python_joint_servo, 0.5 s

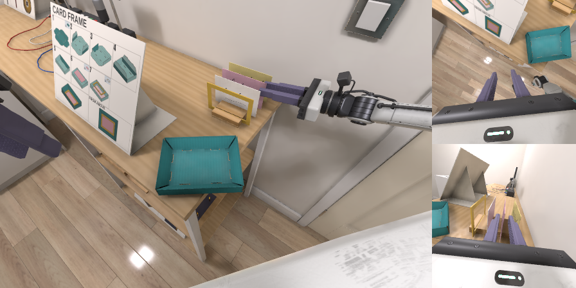R joints 60 72 -90 87 28 31 -137, 594 -304 93, 74 66 -16, 67 -74 5, 24. L joints 108 56 -81 125 -80 96 -123, 396 200 227, 24 -6 -97, -23 -97 0, 40. Torso joints 365. Base. Head -16 52. Camera 142 -20 477, 59 -16 -79, -27 -96 0
right.servo_j([1.050, 1.261, -1.579, 1.517, 0.483, 0.539, -2.395])
right.gripper.move(0.024)
left.servo_j([1.878, 0.971, -1.406, 2.178, -1.391, 1.677, -2.145])
left.gripper.move(0.040)
torso.move(0.365)
base.move(0.000, 0.000, 0.000)
head.move(-0.271, 0.911)

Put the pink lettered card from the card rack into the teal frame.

right.servo_j([1.052, 1.256, -1.577, 1.515, 0.481, 0.534, -2.392])
right.gripper.move(0.000)
